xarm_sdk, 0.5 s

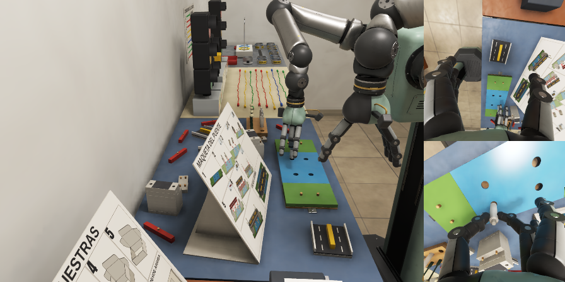R 379 -50 78, 0 2 -100, 41 91 2, 10, tips 0 -16 144, 23 78 145, 0 12 146, -23 78 145. L 349 400 265, 0 0 -100, 100 -8 0, 126, tips 0 76 145, 23 -74 147, 0 -74 147, -23 -74 147. Base. Camera 676 1082 636, -1 -90 -43, -100 2 -3
right.set_servo_cartesian([378.6, -49.7, 77.9, 178.8, -0.7, 155.8])
right.set_gripper_position(69)
right.move_thumb(0.0, -16.2, 144.2)
right.move_index(23.0, 77.6, 144.9)
right.move_middle(0.0, 11.7, 145.8)
right.move_ring(-23.0, 77.6, 144.9)
left.set_servo_cartesian([349.4, 399.9, 265.3, -180.0, 0.0, 85.2])
left.set_gripper_position(850)
left.move_thumb(0.0, 75.7, 144.9)
left.move_index(23.0, -74.1, 146.5)
left.move_middle(0.0, -74.1, 146.5)
left.move_ring(-23.0, -74.1, 146.5)
base.move(0.0, 0.0, 0.0)

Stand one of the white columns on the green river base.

right.set_servo_cartesian([377.7, -48.1, 73.8, 178.8, -0.7, 155.7])
right.set_gripper_position(0)
right.move_thumb(0.0, -5.2, 140.0)
right.move_index(23.0, 77.4, 145.0)
right.move_middle(0.0, -5.7, 138.0)
right.move_ring(-23.0, 77.4, 145.0)
left.set_servo_cartesian([349.3, 400.2, 265.2, -180.0, 0.0, 85.2])
base.move(0.0, 0.1, 0.0)
